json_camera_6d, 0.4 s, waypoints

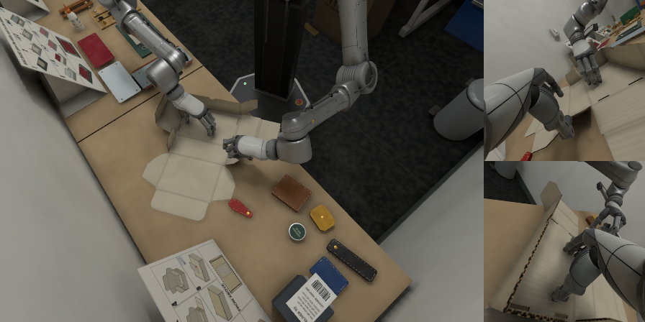R -159 -140 985, 0 55 83, 90 36 -24, 91, tips 10 -3 134, 24 104 136, 6 104 135, -11 105 131. L -23 -29 883, -45 28 85, 88 32 35, 29, tips 15 -19 121, 17 -81 123, 7 -47 80, -11 -43 72. Base. Camera 1654, -5 -40 -91
{"right": {"position": [-0.159, -0.140, 0.985], "rotation": [0.428, -0.753, 0.500, 0.904, 0.355, -0.240], "gripper": 0.091, "thumb": [0.010, -0.003, 0.134], "index": [0.024, 0.104, 0.136], "middle": [0.006, 0.104, 0.135], "ring": [-0.011, 0.105, 0.131]}, "left": {"position": [-0.023, -0.029, 0.883], "rotation": [0.178, -0.905, 0.387, 0.877, 0.324, 0.355], "gripper": 0.029, "thumb": [0.015, -0.019, 0.121], "index": [0.017, -0.081, 0.123], "middle": [0.007, -0.047, 0.080], "ring": [-0.011, -0.043, 0.072]}, "base": [0.000, 0.000, 0.000]}

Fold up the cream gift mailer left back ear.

{"right": {"position": [-0.161, -0.136, 0.998], "rotation": [0.430, -0.755, 0.495, 0.902, 0.374, -0.214], "gripper": 0.087, "thumb": [0.010, 0.000, 0.134], "index": [0.024, 0.103, 0.136], "middle": [0.006, 0.104, 0.135], "ring": [-0.011, 0.105, 0.132]}, "left": {"position": [-0.053, -0.038, 0.881], "rotation": [0.177, -0.906, 0.385, 0.870, 0.327, 0.370], "gripper": 0.021, "thumb": [0.016, -0.027, 0.121], "index": [0.016, -0.081, 0.123], "middle": [0.007, -0.047, 0.081], "ring": [-0.011, -0.043, 0.071]}, "base": [0.000, 0.000, 0.000]}
